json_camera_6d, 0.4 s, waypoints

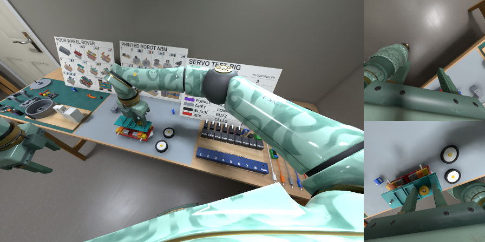R -183 3 531, 0 62 78, 90 34 -27, 36. L -432 123 399, 0 62 79, -27 -76 60, 69. Base. Camera 534, 0 -62 -78
{"right": {"position": [-0.183, 0.003, 0.531], "rotation": [0.428, -0.706, 0.564, 0.904, 0.335, -0.266], "gripper": 0.036}, "left": {"position": [-0.432, 0.123, 0.399], "rotation": [-0.962, 0.215, -0.170, -0.274, -0.756, 0.595], "gripper": 0.069}, "base": [0.000, 0.000, 0.000]}

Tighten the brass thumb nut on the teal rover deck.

{"right": {"position": [-0.184, 0.003, 0.531], "rotation": [-0.406, -0.717, 0.567, 0.914, -0.319, 0.251], "gripper": 0.036}, "left": {"position": [-0.432, 0.123, 0.399], "rotation": [-0.962, 0.215, -0.170, -0.274, -0.756, 0.595], "gripper": 0.069}, "base": [0.000, 0.000, 0.000]}
